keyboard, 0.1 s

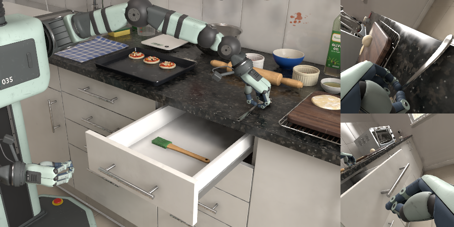R -274 611 877, 61 21 77, 78 0 -62, 0, tips 11 42 101, 17 37 103, 3 42 105, -10 42 102. L 268 522 1055, 14 98 11, -80 5 60, 0, tips 15 -31 90, 16 -45 91, 5 -37 54, -8 -35 49. Camera 1391, 0 46 89, 100 0 0

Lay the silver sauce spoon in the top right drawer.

L> r2
